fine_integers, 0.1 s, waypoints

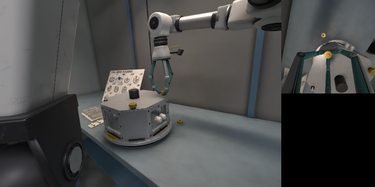R 447 -273 177, 1 0 -100, -60 80 0, 27, tips 0 -20 200, 18 10 200, -16 9 200. Base. Camera -143 -169 328, 97 1 -25, -2 -99 -10
44686,-27326,17749,-9831,29776,4,2684,0,-2032,20017,1847,973,19978,-1578,920,19997,0,0,0

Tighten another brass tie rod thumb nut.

44695,-27375,17731,-3914,31111,7,881,0,214,19218,-732,-296,18942,586,-457,19005,1,-9,0
